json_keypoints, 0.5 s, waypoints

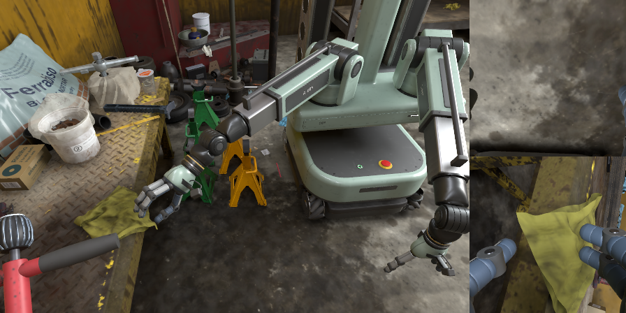R 473 -752 439, 56 -70 -44, 27 -35 90, 58, tips 0 -38 146, 12 37 146, -12 37 147. L 566 -18 196, 0 0 -100, 0 -100 0, 126, tips 0 75 145, 12 -74 147, -12 -74 147. Camera 916 -546 1024, -73 3 -68, 8 100 -4
{"right": {"points": [406.0, -667.3, 491.6, 462.7, -738.3, 404.2, 483.4, -765.3, 473.8], "thumb": [0.0, -37.9, 145.6], "index": [11.5, 36.5, 146.3], "middle": [-11.5, 36.8, 146.6]}, "left": {"points": [566.3, -18.3, 315.8, 566.3, -91.2, 195.7, 566.3, 54.9, 195.9], "thumb": [0.0, 75.2, 145.4], "index": [11.5, -74.1, 146.5], "middle": [-11.5, -74.1, 146.5]}}

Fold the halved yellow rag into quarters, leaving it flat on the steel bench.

{"right": {"points": [392.6, -687.5, 500.7, 449.2, -758.5, 413.1, 469.9, -785.5, 482.9], "thumb": [0.0, -38.0, 145.6], "index": [11.5, 35.8, 146.8], "middle": [-11.5, 37.0, 146.9]}, "left": {"points": [566.3, -18.2, 315.8, 566.3, -91.2, 195.7, 566.3, 54.9, 195.8]}}
